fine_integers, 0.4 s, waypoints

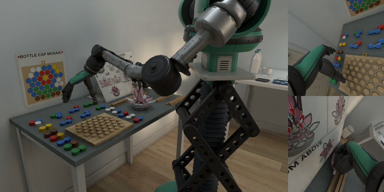R 292 -618 0, 1 -1 -100, -43 -90 1, 0, tips 17 41 106, 20 50 107, 7 45 63, -10 43 56, -22 42 51. L 549 15 166, 0 0 -100, -100 0 0, 96, tips 15 12 123, 21 -106 124, 4 -106 125, -13 -107 122, -28 -104 102. Base. Camera 279 882 476, 0 -95 -32, -100 0 1
29153,-61785,-32,30512,-6925,147,0,1721,4056,10640,1960,5039,10744,658,4489,6270,-996,4269,5614,-2164,4190,5122,54937,1469,16584,22197,-22194,-33,9600,1511,1200,12309,2107,-10568,12422,401,-10623,12529,-1250,-10687,12155,-2812,-10440,10220,0,0,0

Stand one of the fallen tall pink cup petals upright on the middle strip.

27583,-63310,-166,30525,-6989,108,113,1835,4679,10331,2048,4491,10446,657,4514,6330,-1004,4282,5581,-2127,4194,5126,54932,1428,16591,22226,-22197,-18,9600,1511,1200,12309,2107,-10568,12422,401,-10623,12529,-1250,-10687,12155,-2812,-10440,10220,-20,-9,-7
